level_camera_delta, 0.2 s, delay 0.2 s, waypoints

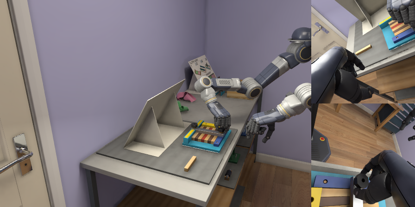R 301 517 1104, 0 100 0, 61 0 -79, 18, tips 15 24 125, 15 70 126, 6 43 74, -10 40 66, -21 39 60. L 377 450 873, -16 99 5, 94 17 -28, 26, tips 15 -19 124, 15 -75 125, 7 -44 74, -10 -40 66, -22 -39 59. Base. Camera 596, -1 32 95, 100 4 0

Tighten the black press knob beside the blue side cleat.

R500501500500586500482t503527491i503474491m500500498r500500497l500500498 L500500500500500500501t500500500i500500500m500500500r500500499l500500499 B500500499
